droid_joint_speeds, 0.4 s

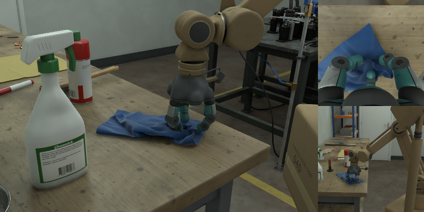R joints -17 25 132 0 90 -88, 515 148 930, 0 0 -100, -26 97 0, 42, tips 0 -31 119, 27 16 120, -27 16 119. Torso joints 48. Camera 529 867 1273, 7 -92 -39, -100 -9 2

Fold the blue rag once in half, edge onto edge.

[0.00, 0.02, 0.03, 0.00, 0.00, 0.00, 0.68, 0.000, 0.000, 0.000, 0.000, 0.000, 0.000, 0.000, 0.000, 0.000, 0.000]
